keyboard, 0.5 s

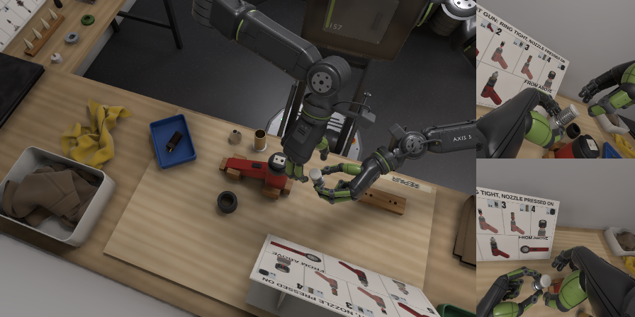R 142 690 300, 33 94 -7, -75 22 -63, 50, tips 15 14 124, 23 79 125, 7 79 125, -10 40 66, -21 39 60. L 173 763 291, -92 34 19, 20 0 98, 23, tips 15 -27 124, 23 -65 125, 6 -65 125, -11 -43 56, -22 -42 51. Camera 962, -4 91 42, 100 4 0

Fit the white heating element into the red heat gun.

R> d6 f13 s2 i1 q1 l1 L> x15
